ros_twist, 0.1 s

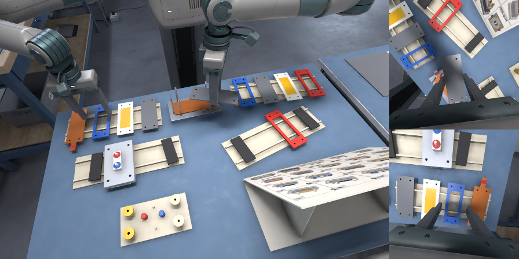R 433 -393 62, 0 0 -100, -3 -100 0, 76. L 513 13 135, 5 -1 -100, 91 -41 5, 57. Base. Camera 954 -119 603, -56 7 -82, 20 98 -5

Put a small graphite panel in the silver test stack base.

right_twist: {linear: {x: 0.000, y: 0.000, z: 0.000}, angular: {x: 0.00, y: 0.00, z: 0.00}}
right_gripper: {position: 0.076}
left_twist: {linear: {x: -0.130, y: -0.123, z: -0.020}, angular: {x: -0.05, y: -0.08, z: 0.89}}
left_gripper: {position: 0.047}
cmd_vel: {linear: {x: 0.000, y: 0.000}, angular: {z: 0.00}}
